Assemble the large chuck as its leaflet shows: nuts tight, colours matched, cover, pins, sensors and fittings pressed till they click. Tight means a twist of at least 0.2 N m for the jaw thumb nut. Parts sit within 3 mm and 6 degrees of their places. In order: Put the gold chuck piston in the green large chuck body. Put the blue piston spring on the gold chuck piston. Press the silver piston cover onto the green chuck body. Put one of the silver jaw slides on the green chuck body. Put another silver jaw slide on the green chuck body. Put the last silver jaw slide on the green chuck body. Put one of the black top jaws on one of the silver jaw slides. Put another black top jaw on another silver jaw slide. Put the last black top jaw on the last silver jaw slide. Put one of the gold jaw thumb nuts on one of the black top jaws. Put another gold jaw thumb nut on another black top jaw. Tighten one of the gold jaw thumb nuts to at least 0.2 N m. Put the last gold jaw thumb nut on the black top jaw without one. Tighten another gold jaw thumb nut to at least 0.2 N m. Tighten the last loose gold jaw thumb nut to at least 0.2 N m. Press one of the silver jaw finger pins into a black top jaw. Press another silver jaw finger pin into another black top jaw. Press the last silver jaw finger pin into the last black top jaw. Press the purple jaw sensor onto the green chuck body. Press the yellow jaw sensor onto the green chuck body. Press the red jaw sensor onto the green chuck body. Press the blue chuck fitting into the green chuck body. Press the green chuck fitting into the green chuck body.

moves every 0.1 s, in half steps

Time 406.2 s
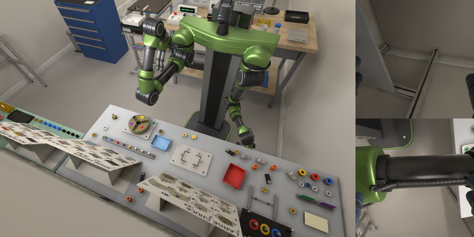C554 R478648461500600500449500414126t500425646i512574647m488574647e450671418 L616796369512588454554534578126t500575645i512426647m488426647e596754467

R501500503
R501498503 L502498501
R501492503e500494500 L502492501e500492500
R501482503e500484500 L501482503e500484500
R502472501e500474500 L499472502e500472500
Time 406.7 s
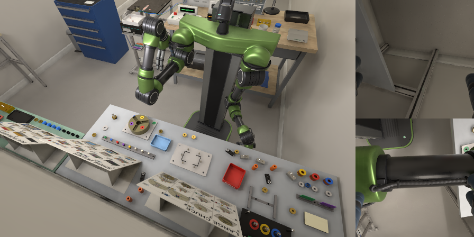C554 R478647461500600500449500414126t500425646i512574647m488574647e450670418 L616794369512588454554533578126t500575645i512426647m488426647e596753467

R502464501e500466500 L499464502e500464500
R502454501e500456500 L500454500e501454498
R501446503e500448500 L502446501e501448498
R501438503e500438500 L502436501e501446498
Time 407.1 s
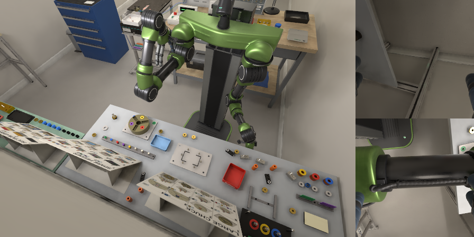C554 R478639461500600500449500414126t500425646i512574647m488574647e450663418 L616786369512588454554533578126t500575645i512426647m488426647e596746466

R501432503e500434500 L502432501e501446498
R501436503e500438500 L500436500e501446498
R501440503e500440500 L500440500e501446498
R501444503e500446500 L499444502e500446500
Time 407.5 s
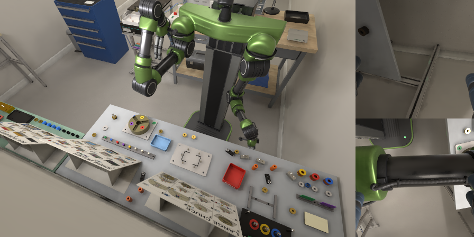C554 R478628461500600500449500414126t500425646i512574647m488574647e450652418 L616776369512588454553533578126t500575645i512426647m488426647e596737466

R501446503e500448500 L501446503e500446500
R501446503e500448500 L501446503e500446500
R501446503e500448500 L502444501e500446500
R502446501e500448500 L502446501e501446498
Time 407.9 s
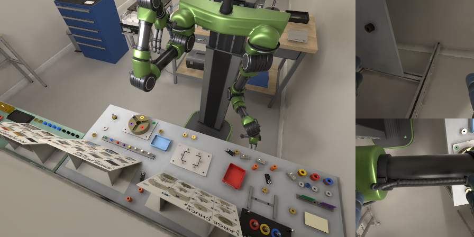C554 R478619461500600500449500414126t500425646i512574647m488574647e450643418 L616767369512588454554533578126t500575645i512426647m488426647e596728466

R502444501e501446498 L500444500e501446498
R502446501e501448498 L500446500e500446500
R501446503e500448500 L500446500e500446500
R501444503e500446500 L500442500m500494498e501446498
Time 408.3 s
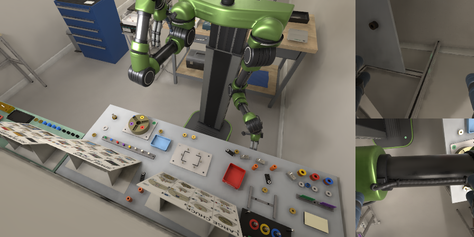C554 R478610461500600500449500414126t500425646i512574647m488574647e450634418 L616758370513588454554533578125t500575645i512430648m488436650e596719466

R501446503e500446500 L499440497m500490496e501446498
R501446503e500448500 L500438496i500494498m500485495e500446500
R501446503e500446500 L500438496i500488496m500482493e500446500
R499446502e500448500 L498442495i500486495m500480492e501446498
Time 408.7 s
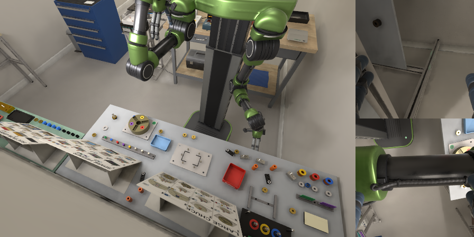C554 R479601462500600500449500414126t500425646i512574647m488574647e450625418 L616750371513588455554532578122t500575645i512433650m488440651e596710467

R500444500e500444500 L497438492i500486494m500477490e500446496
R499446502e500448500 L496436489i500484493m500473489e500446496
R499446502e500446500 L497432488i500480492m500468487e500446496
R497446505e500446500 L499418488i500476490m500463485e499444502
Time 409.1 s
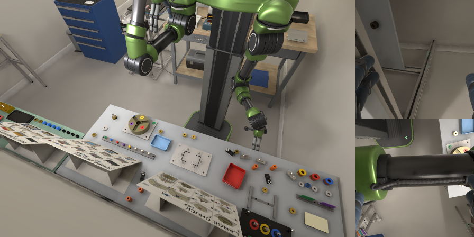C554 R479592460500600501449500414126t500425646i512574647m488574647e450616418 L616745371513591462555526580114t500575645i512441651m488446652e597701465

R497446512e500446500 L500406491i500471488m500458482e497442510
R495504515e502506501 L498494508498500499500t500499500i500468487m500454480e500480500
R496522518e503526499 L497498510493500501500i500464485m500450476e499512506
Li500462483m500448473
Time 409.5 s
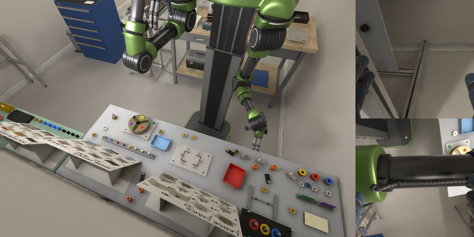C554 R479591462500600500449500414126t500425646i512574647m488574647e449613418 L617745373516594469556517581124t500574646i512430648m488436650e597697461

Li500469484m500453472
Li500474485m500457473
Lt500501500i500475486m500458473
L495486491i500475486m500458472
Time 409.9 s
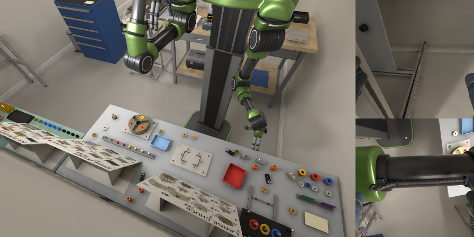C554 R479591461500600500449500414126t500425646i512574647m488574647e450615417 L617746374515594468555519582126t500575645i512425646m488431648e597699463

L501486494m500458472
L506488496i500477486m500458471
L510486498m500459472
L517486497486498502500i500482488
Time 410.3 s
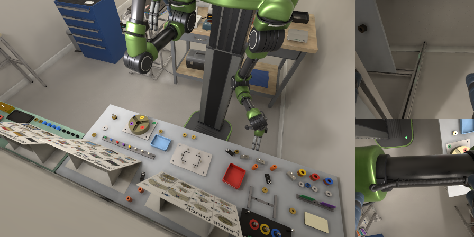C554 R479592461500600500449500414126t500425646i512574647m488574647e450615418 L618747375515594468556519581126t500575645i512418643m488423646e596699464

L527486495483492503500i500486491
L538484494481486502500i500489493m500467474
L548482492479482503500i500493495m500470476
L552480494478478505500i500497498m500472478
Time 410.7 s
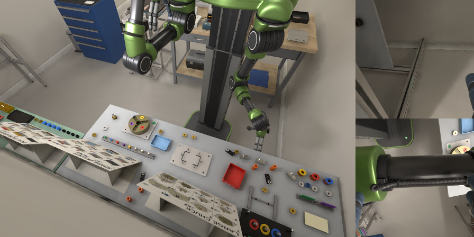C554 R478592461500600500449500414126t500425646i512574647m488574647e450614418 L624748374518593467553519583126t500575645i512411639m488417643e594699464

L552478498476478504500i500501501m500475480
L547486498478480505500i500503502m500478481
L543498498485482504500i500510505m500485486
L533500496490486502500i500512506m500494492
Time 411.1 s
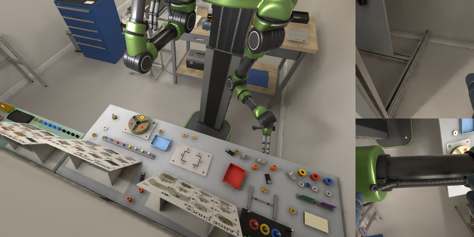C554 R478592462500600500449500414126t500425646i512574647m488574647e450614418 L632746374520589460544529585126t500575645i512418642m488401632e591699464

L520502501i500510505m500507503
Li500506503m500520512
Lm500522512
Li500502501m500516509
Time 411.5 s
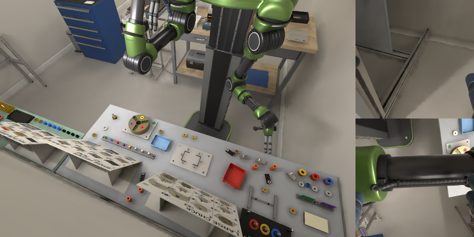C554 R478592461500600500449500414126t500425646i512574647m488574647e450614417 L634746374521589459541530586126t500575645i512425646m488420643e590699464

hold
Lm500504502
hold
hold
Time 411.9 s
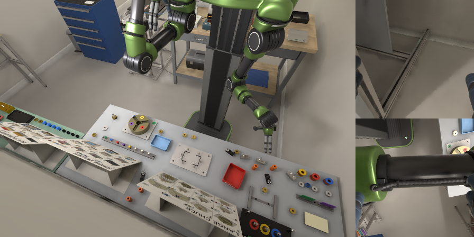C554 R478592461500600500449500414126t500425646i512574647m488574647e450614418 L634746374521589459541530586126t500575645i512426647m488426647e590699464

hold
hold
R500496504 L502496501
R501496503
R501496503 L502494501
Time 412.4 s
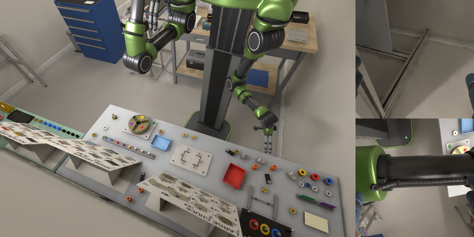C554 R478591461500600500449500414126t500425646i512574647m488574647e450614418 L634746374521589459541530586126t500575645i512426647m488426647e590699464

R501496503
R501494503e500498500 L501494503e500494500
R501494503 Le502492501
R501494503 L499494502
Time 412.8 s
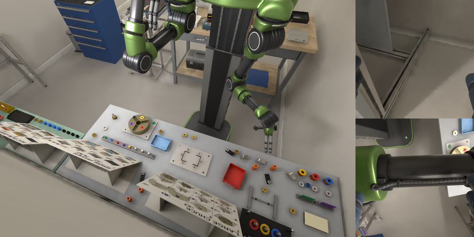C554 R478591461500600500449500414126t500425646i512574647m488574647e450613418 L634745374521589459541530586126t500575645i512426647m488426647e590698464

R501494503 L499494502
R501494503 L500492500
R502492501e501494498 L502492501e501492498
R503492504 L502492501e501490498
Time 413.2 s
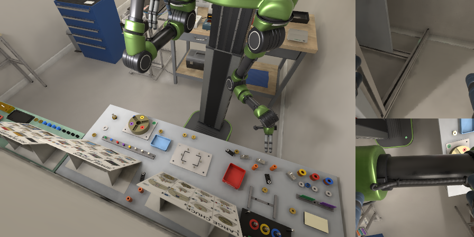C554 R478590461500600500449500414126t500425646i512574647m488574647e450613418 L634744374521589459541530586126t500575645i512426647m488426647e590698464

R503492504 L501492503e501488498
R503492504 L501492503e501492498
R501490503 L501492503e501492498
R501490503 L502490501e501492498
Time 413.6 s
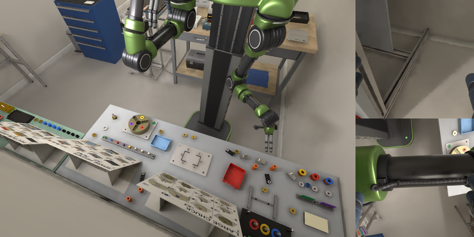C554 R478589461500600500449500414126t500425646i512574647m488574647e450611418 L634743374521589459541530586126t500575645i512426647m488426647e590696464

R501490503 L502490501e501490498
R501490503 L500490500e501490498
R501490503 L499490502e503490499
R501488503 L499488502e503490499
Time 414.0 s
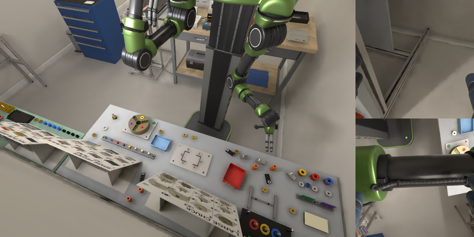C554 R478587461500600500449500414126t500425646i512574647m488574647e450610418 L634742374521589459541530586126t500575645i512426647m488426647e590694464

R501488503 L501488503e501490498
R501488503 L502488501e501488498
R502488501 L502488501e501488498
R502488501 L502486501e501488498
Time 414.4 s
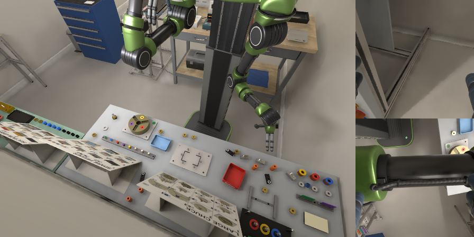C554 R478585461500600500449500414126t500425646i512574647m488574647e450608418 L634740374521589459541530586126t500575645i512426647m488426647e590692464

R503486504 L501486503e501488498
R503486504 L501486503e501488498
R501486503 L501486503e501488498
R501486503 L501486503e501488498
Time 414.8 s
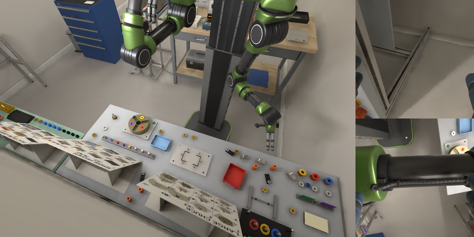C554 R478583461500600500449500414126t500425646i512574647m488574647e450606418 L634737374521589459541530586126t500575645i512426647m488426647e590690464

R501486503 L502486501e501488498
R501486503 L500486500e501486498
R501486503 L500486500e501486498
R501486503 L499486502e503486499
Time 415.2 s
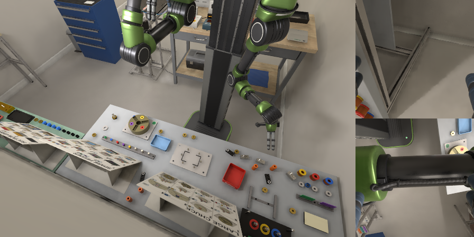C554 R478581461500600500449500414126t500425646i512574647m488574647e450603418 L634735374521589459541530586126t500575645i512426647m488426647e590688464

R501486503 L501486503e500486500
R501484503 L501486503e500486500
R503484504 L502484501e501486498
R503484504 L502484501e501486498
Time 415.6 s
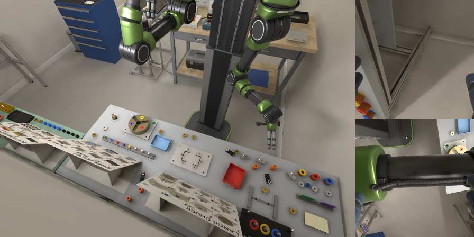C554 R478578461500600500449500414126t500425646i512574647m488574647e450601418 L634733374521589459541530586126t500575645i512426647m488426647e590686464

R503486504 L502484501e501486498
R501486503 L501484503e501486498
R501486503 L501486503e501486498
R501484503 L501486503e501486498
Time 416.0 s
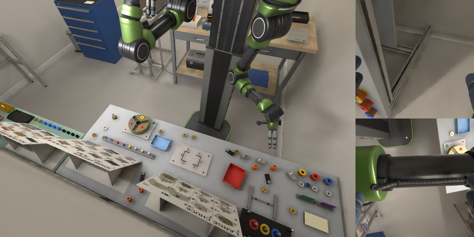C554 R478576461500600500449500414126t500425646i512574647m488574647e450599418 L634730374521589459541530586126t500575645i512426647m488426647e590683464

R501484503 L501486503e501486498
R501484503 L501484503e501486498
R502484501 L500484500e501486498
R501484503 L500484500e501486498
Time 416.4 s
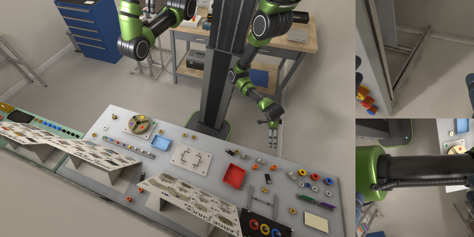C554 R478574461500600500449500414126t500425646i512574647m488574647e450596418 L634728374521589459541530586126t500575645i512426647m488426647e590681464

R501486503 L500484500e501486498
R501486503 L501486503e501486498
R501486503 L501486503e501486498
R503486504 L501486503e501486498
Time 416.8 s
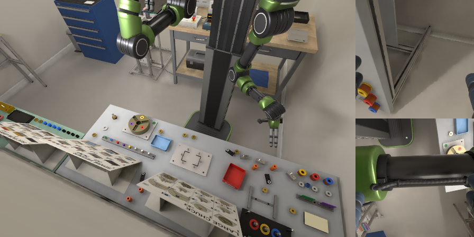C554 R478571461500600500449500414126t500425646i512574647m488574647e450594418 L634726374521589459541530586126t500575645i512426647m488426647e590679464

R503486504 L501486503e501486498
R503486504 L502486501e501486498
R501486503 L502486501e501486498
R501486503 L502486501e501488498
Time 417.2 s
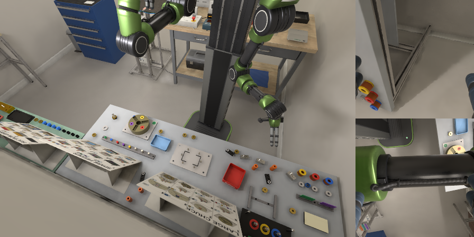C554 R478569461500600500449500414126t500425646i512574647m488574647e450592418 L634724374521589459541530586126t500575645i512426647m488426647e590676464

R501486503 L501486503e501488498
R501486503 L501486503e501488498
R501486503 L501486503e501488498
R501488503 L501488503e501488498
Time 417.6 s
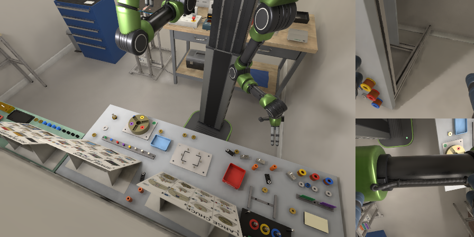C554 R478567461500600500449500414126t500425646i512574647m488574647e450590418 L634721374521589459541530586126t500575645i512426647m488426647e590674464

R501488503 L500488500e501488498
R501488503 L500488500e503488499
R503488504 L500488500e501490498
R504490502 L501488503e501490498
